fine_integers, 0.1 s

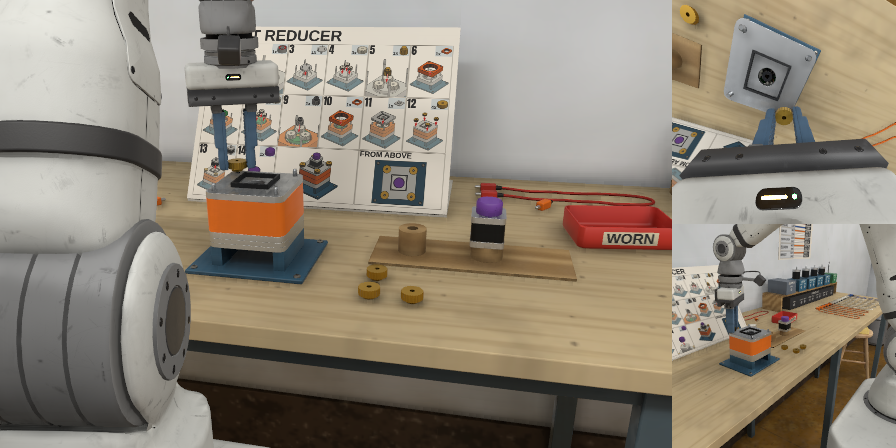R 537 87 121, -1 0 -100, -45 89 0, 24. Base. Camera -222 -220 334, 91 21 -35, 22 -97 -1
53660,8672,12113,7198,-30465,13,2362,0,0,0

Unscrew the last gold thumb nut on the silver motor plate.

53845,8741,12292,14273,-27961,39,1875,5,0,0
